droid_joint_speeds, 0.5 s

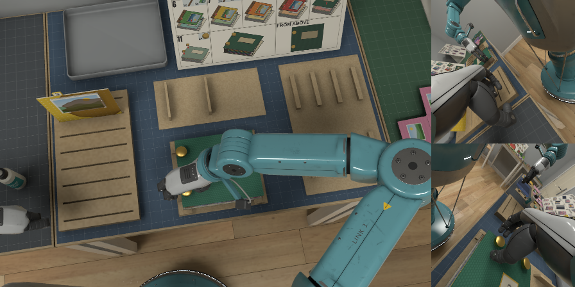R joints 117 51 -117 128 102 -37 -23, 384 -106 58, 0 0 -100, 0 100 0, 43, tips 15 18 124, 24 76 125, 6 76 125. L joints 113 82 -104 135 114 -58 -44, 345 227 94, 0 0 -100, -1 100 0, 23, tips 16 -20 106, 17 -73 107, 6 -44 74. Torso joints 206. Base. Camera 199 -143 979, 29 -4 -95, -14 -99 0

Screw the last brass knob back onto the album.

[-0.10, -0.05, 0.13, -0.13, 0.28, -0.19, -0.49, 0.56, 0.001, 0.002, 0.000, 0.000, 0.000, 0.000, 0.000, -0.002, 0.000, 0.00, 0.00, 0.00, 0.00, 0.00, 0.00, 0.00, 0.76, 0.000, 0.000, 0.000, 0.000, 0.000, 0.000, 0.000, 0.000, 0.000, 0.001, 0.000, 0.000, 0.000]
